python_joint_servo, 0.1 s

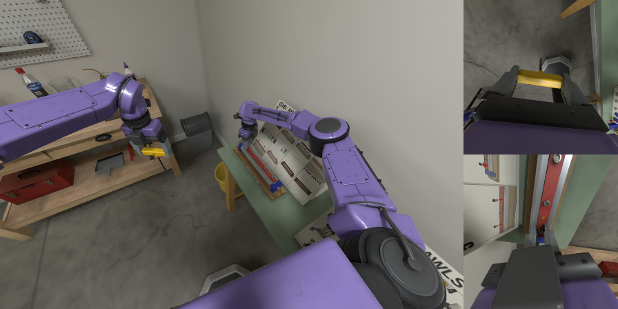R joints 92 33 66 55 -50 -86 -166, 640 -301 87, -1 0 -100, -50 87 1, 17. L joints 120 23 64 82 88 100 -5, 547 93 287, 0 1 -100, -43 -90 -1, 83. Torso joints 839. Base. Camera 123 -27 691, 61 -22 -76, -35 -94 0
right.servo_j([1.602, 0.572, 1.150, 0.955, -0.865, -1.502, -2.892])
right.gripper.move(0.017)
left.servo_j([2.101, 0.398, 1.125, 1.432, 1.542, 1.742, -0.087])
left.gripper.move(0.083)
torso.move(0.839)
base.move(0.000, 0.000, 0.000)

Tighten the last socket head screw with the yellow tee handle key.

right.servo_j([1.602, 0.572, 1.149, 0.954, -0.865, -1.500, -2.890])
left.gripper.move(0.073)
